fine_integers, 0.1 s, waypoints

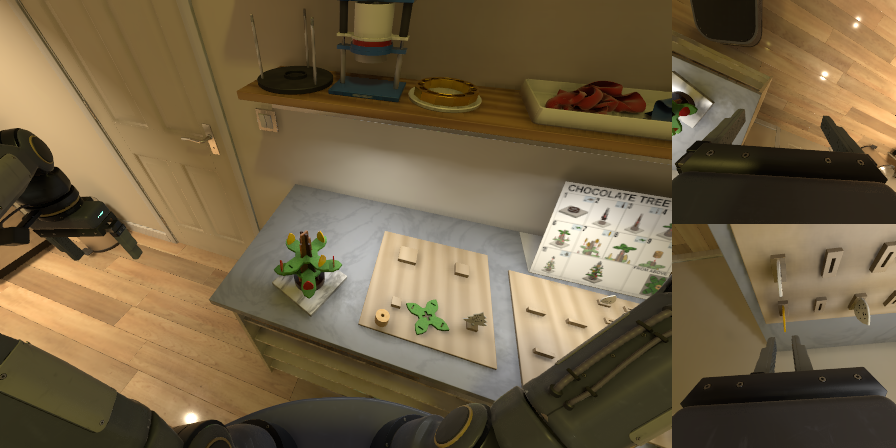R 102 -752 943, -21 -53 -82, 93 -37 0, 22. L 400 463 1164, 0 0 -100, 0 100 0, 110. Base. Camera 53 -3 1586, 70 -2 -71, -3 -100 0
10241,-75231,94319,22408,15248,-7058,2190,40011,46262,116351,-1,-31395,-18,11000,0,0,0

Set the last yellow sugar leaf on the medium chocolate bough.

10470,-75190,93615,22289,15335,-7007,2190,40000,46311,116338,-1,-31406,-11,11000,3,10,2
